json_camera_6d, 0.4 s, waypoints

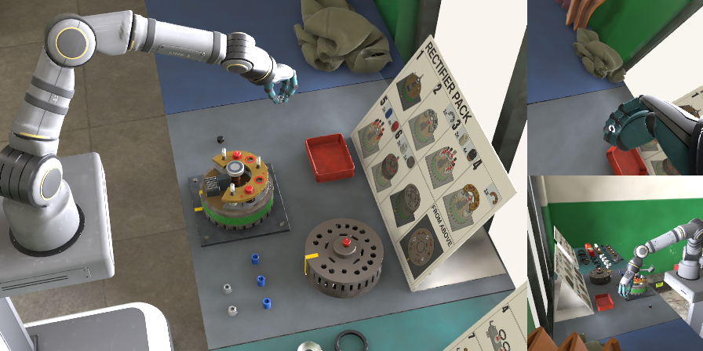R 34 -168 1671, 1 65 76, 83 -44 36, 5, tips 12 31 103, 20 49 105, 5 49 105. Base. Camera 1279, -2 -65 -76
{"arm": {"position": [0.034, -0.168, 1.671], "rotation": [-0.563, -0.625, 0.540, 0.826, -0.437, 0.356], "gripper": 0.005, "thumb": [0.012, 0.031, 0.103], "index": [0.020, 0.049, 0.105], "middle": [0.005, 0.049, 0.105]}, "base": [0.000, 0.000, 0.000]}

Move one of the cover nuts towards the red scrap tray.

{"arm": {"position": [0.039, -0.133, 1.749], "rotation": [-0.599, -0.605, 0.525, 0.801, -0.465, 0.378], "gripper": 0.000, "thumb": [0.013, 0.040, 0.100], "index": [0.019, 0.045, 0.103], "middle": [0.005, 0.042, 0.102]}, "base": [0.000, 0.000, 0.000]}
